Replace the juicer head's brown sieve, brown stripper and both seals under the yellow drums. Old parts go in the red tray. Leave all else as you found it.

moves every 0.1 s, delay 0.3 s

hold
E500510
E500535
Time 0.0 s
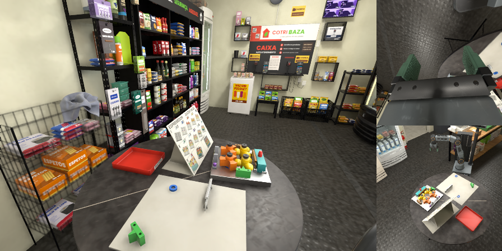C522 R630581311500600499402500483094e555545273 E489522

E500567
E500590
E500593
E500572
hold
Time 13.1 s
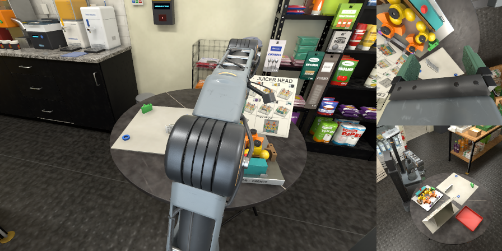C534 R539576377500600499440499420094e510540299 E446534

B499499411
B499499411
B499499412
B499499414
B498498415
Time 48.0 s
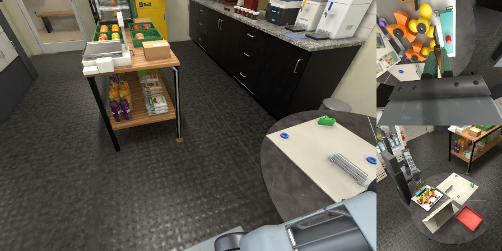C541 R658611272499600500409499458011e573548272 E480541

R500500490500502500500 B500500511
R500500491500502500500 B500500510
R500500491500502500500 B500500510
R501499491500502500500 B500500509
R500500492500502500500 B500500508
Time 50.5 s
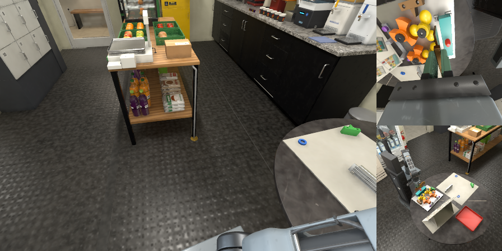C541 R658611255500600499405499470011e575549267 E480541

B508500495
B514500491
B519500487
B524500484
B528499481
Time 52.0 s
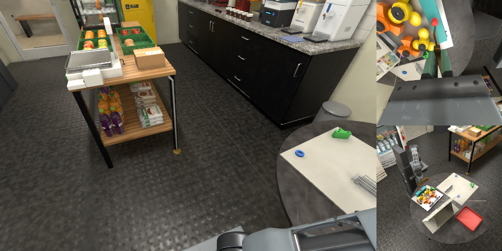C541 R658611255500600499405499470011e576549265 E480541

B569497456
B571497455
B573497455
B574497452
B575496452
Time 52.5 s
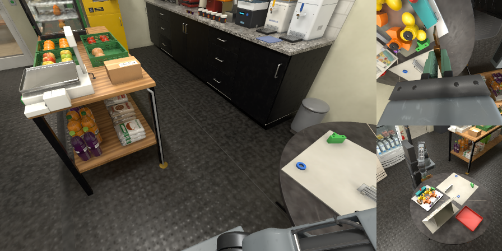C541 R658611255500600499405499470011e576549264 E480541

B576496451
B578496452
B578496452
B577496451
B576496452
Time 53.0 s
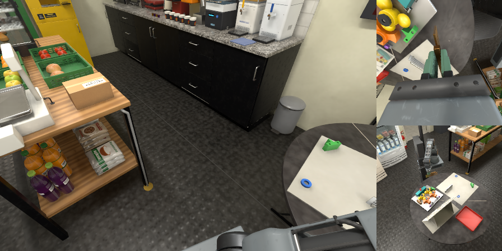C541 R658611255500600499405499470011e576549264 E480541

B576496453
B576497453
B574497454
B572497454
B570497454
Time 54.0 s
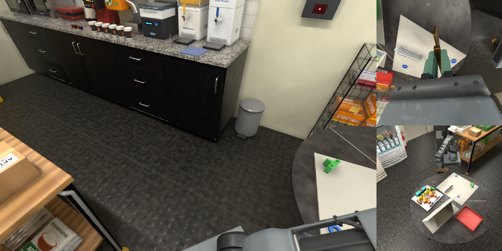C541 R658611255500600499405499470011e576549264 E480541

B552498468
B549498470
B545498472
B541498476
B536499479
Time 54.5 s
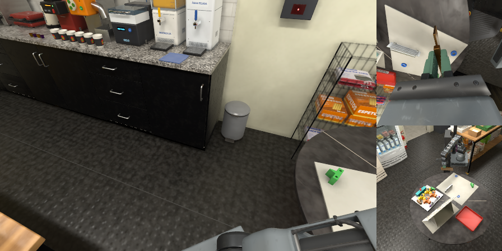C541 R658611255500600499405499470011e576549265 E480541

B532499483
R500500501 B527499486
B522499488
B517499492
B513499494
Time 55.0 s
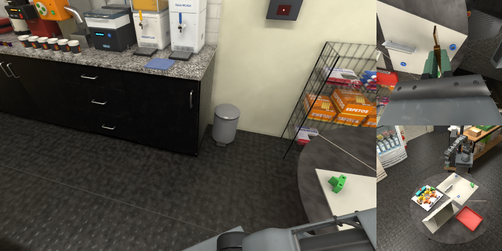C541 R658611255500600499405499470011e575549266 E480541

B508500496
hold
R500499499
hold
hold
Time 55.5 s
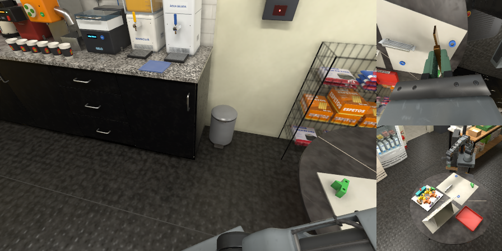C541 R658611255500600499405499470011e575549267 E480541

hold
B500500500 E497501
E479501
E449503
E416504
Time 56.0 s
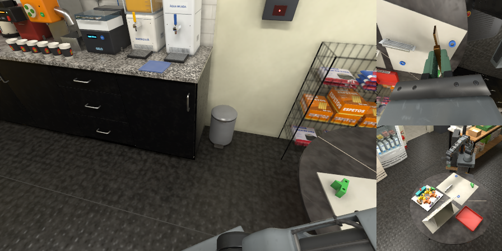C541 R658611255500600499405499470011e575549267 E480541

E395505
E393505
E411504
E444503
hold
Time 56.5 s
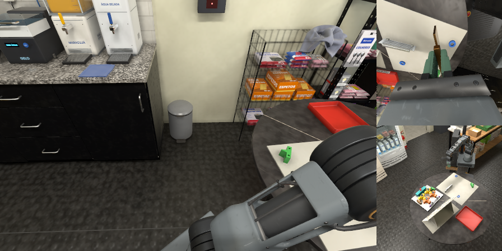C542 R641610306500600499420499440011e558548289 E460542

hold
hold
hold
hold
hold
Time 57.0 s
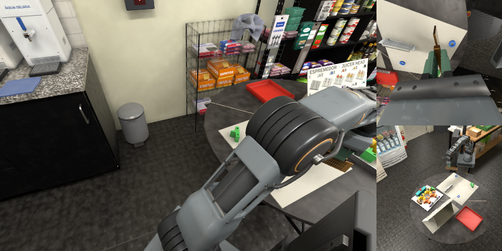C543 R618610339500600499438499422011e542548302 E446543

hold
B503500498
B507500493
B513500488
B518500484
B523500481
B527500477
B532499472
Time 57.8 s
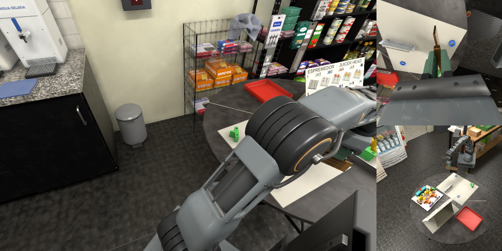C543 R618610339500600499438499422011e542548302 E446543

B537499467
R500499499 B541499463
B545499460
B549498454
B554498450
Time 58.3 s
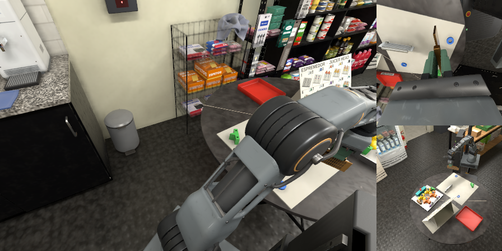C543 R618610339500600499438499422011e542548302 E446543

B557497447
B560497445
R500500500 B563497442
B566497441
B569496437
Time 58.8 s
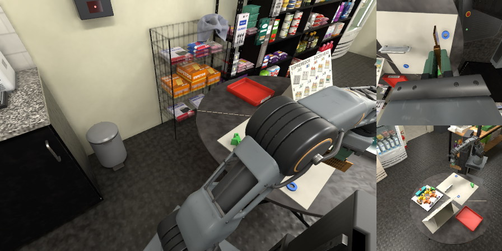C543 R618610338500600499438499422011e542548302 E446543

B571496434
B573495433
B574495432
B575495431
B576495432
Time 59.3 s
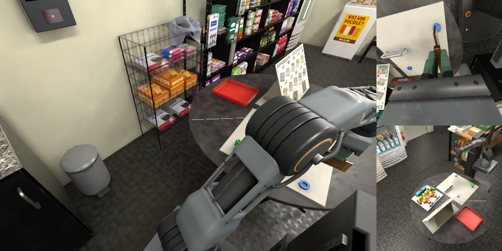C543 R618610338500600499438499422011e542548302 E446543

B577495430
B577495430
B577494430
B576494430
B575495432
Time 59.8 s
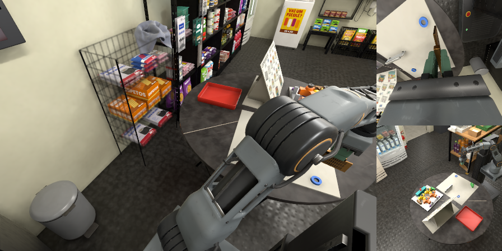C543 R618610338500600499438499422011e542548302 E446543

B574495435
B573495434
B571495435
B569495439
B567496441
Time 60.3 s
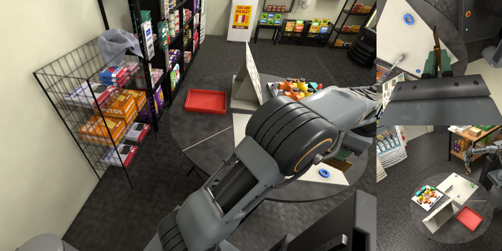C543 R618610338500600499438499422011e542548302 E446543

B564496444
B560496447
B557497449
B554497454
B550497457
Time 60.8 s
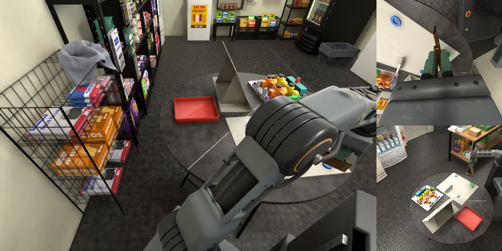C543 R618610338500600499438499422011e542548301 E446543

B546498461
B541498467
B537499470
B533499473
B528499478
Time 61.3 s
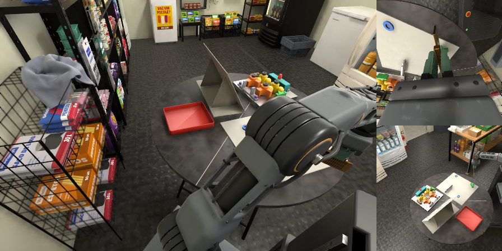C543 R618610338500600499438499422011e542548302 E446543

R500500501 B523499482
R500500501 B518500488
B513500491
B508500494
hold
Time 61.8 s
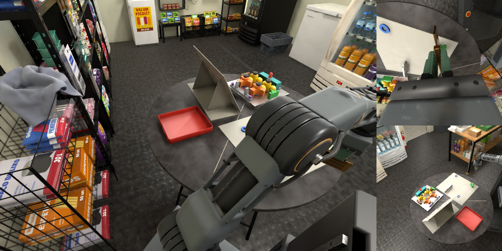C543 R618610339500600499438499422011e542548302 E446543

hold
hold
hold
hold
R492500503500498500500 B500500500
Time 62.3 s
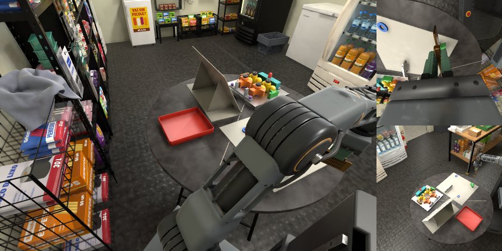C543 R618610339500600499438499422011e542548302 E446543

R482501508500496500500
R470502514500494500500
R462503518500493500500
R458504519500492500500
R458505519500492501500
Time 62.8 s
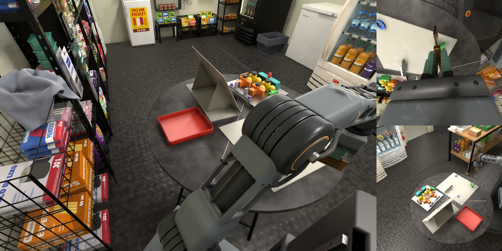C543 R614611340500600499440500420011e540547302 E446543

R459505518500492501500
R459504518501492501500
R458503517501492501500
R458503517500493500500
R459503518500493500500
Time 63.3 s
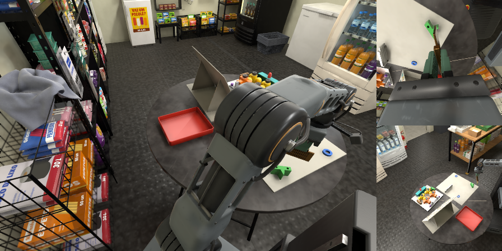C543 R593613350501600499452499412011e527541301 E446543

R460503520500492501500
R460503520500492501500
R460504519500492501500
R459504518500492501500
R459504519501492500500
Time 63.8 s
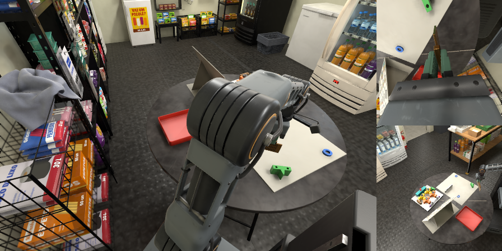C543 R572615360501600499464500407011e518538299 E446543

R459504519501492500500
R460503519500492501500
R461504519500492501500
R460505520500492501500
R460505522500492500500
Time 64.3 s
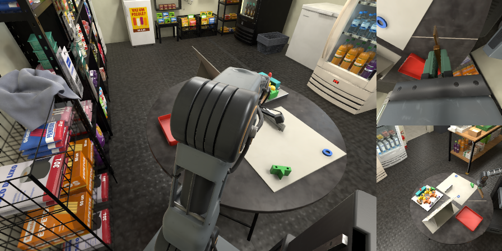C543 R550617370501600500479500402011e512537299 E446543

R463504525500492500500
R467505529501492501500
R472506533501491501500
R477507537500490501500
R479508540500490500500
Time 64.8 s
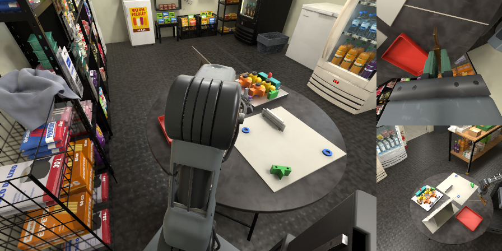C543 R529620382501600499493499400011e509538305 E446543

R480508540501490500500
R480508539501490500500
R479509539500490501500
R479510540500490501500
R480510540501490500500
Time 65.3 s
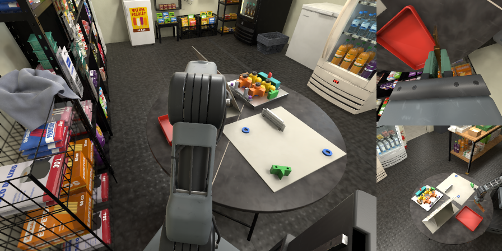C543 R516624401501600499511499401011e507545321 E446543

R481510539501490500500
R483514536501490500500
R486518533500491500500
R491524528500494500500
R496528524
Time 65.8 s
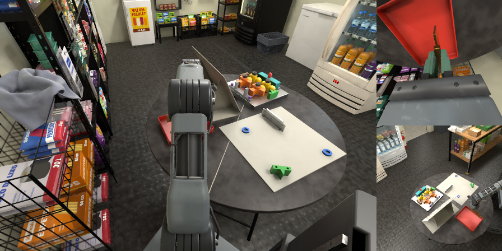C543 R506629421501600499529499404011e504558339 E446543

R502526517501499501500
R505521510
R505511504
R503504501
hold
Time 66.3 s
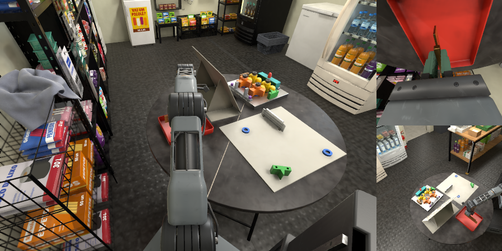C543 R501641435501600499538499407011e502575351 E446543

hold
R500501500503500501500
R501502500506500503500
R501503499510500505500
R500505500513500506500
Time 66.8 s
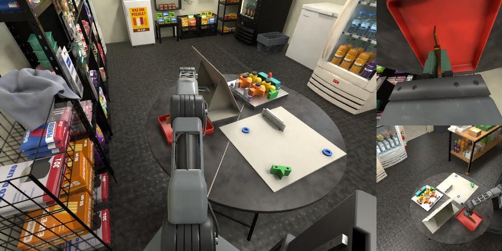C543 R503644436500600500538500407011e503577352 E446543

R500504500514500506500
R501503500514500506500
R501504500514500506500
R499504500514500506500
R499504500514500506500
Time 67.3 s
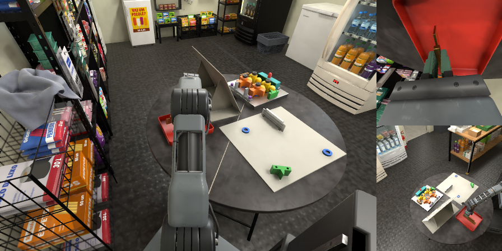C543 R503646437492598519537520409011e505568347 E446543

R500504499514500506500
R501504499513500506500
R500504500513500506500
R500503500513500506500
R501502500510500505500
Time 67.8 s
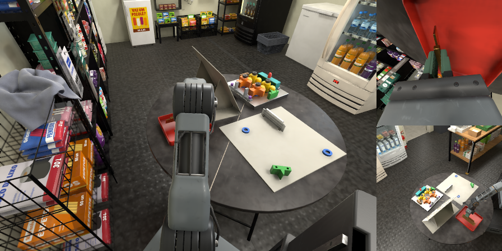C543 R503649437482588543534547418011e507561341 E446543

R501500501506500503500
R500499501502500501500
hold
hold
hold
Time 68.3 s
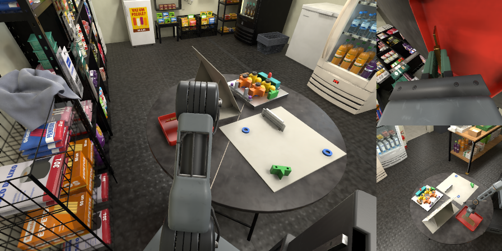C543 R503650437475577559529564429011e509560339 E446543

hold
R499499500
hold
R499499500
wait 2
R500500500
R500501499
R500503500
R500504500
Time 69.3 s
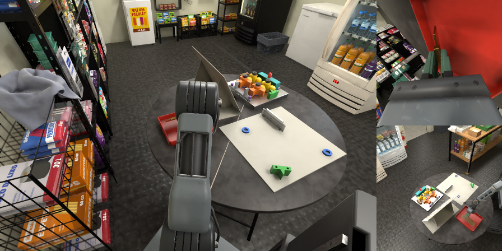C543 R503650437475577559529564429011e509560339 E446543

R500505501
R500505500499500500500
R500503501
R500502501
hold
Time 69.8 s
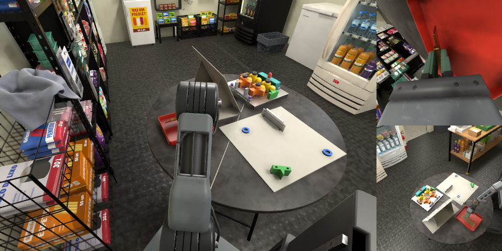C543 R503652437475577559529564428011e509560340 E446543

hold
hold
hold
R500499500500500500525
hold
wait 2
